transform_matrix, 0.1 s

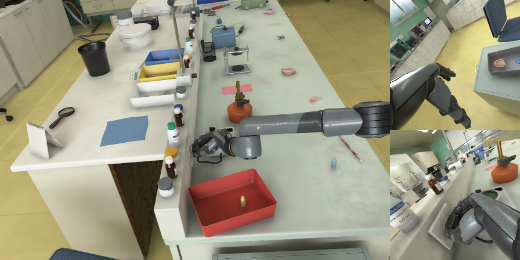R 549 -864 73, 64 -63 -43, -71 -70 -3, 30, tips 16 21 123, 25 67 124, 6 68 124, -14 43 56. L 605 -12 261, 0 0 -100, -100 0 0, 96, tips 17 13 122, 29 -106 123, 6 -107 125, -18 -107 121. Camera 1103 -117 792, -50 -66 -56, -73 67 -14
right matrix: 0.282 -0.710 0.645 0.549 -0.330 -0.703 -0.630 -0.864 0.901 -0.035 -0.433 0.073; gripper: 0.030; thumb: 0.016 0.021 0.123; index: 0.025 0.067 0.124; middle: 0.006 0.068 0.124; ring: -0.014 0.043 0.056
left matrix: 0.000 -1.000 0.001 0.605 -1.000 0.000 -0.002 -0.012 0.002 -0.001 -1.000 0.261; gripper: 0.096; thumb: 0.017 0.013 0.122; index: 0.029 -0.106 0.123; middle: 0.006 -0.107 0.125; ring: -0.018 -0.107 0.121

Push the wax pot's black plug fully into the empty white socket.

right matrix: 0.279 -0.709 0.648 0.557 -0.325 -0.704 -0.631 -0.872 0.904 -0.035 -0.427 0.074; gripper: 0.015; thumb: 0.020 0.054 0.112; index: 0.024 0.051 0.120; middle: 0.006 0.051 0.119
left matrix: 0.001 -1.000 -0.001 0.607 -1.000 -0.001 0.000 -0.013 0.000 0.001 -1.000 0.260
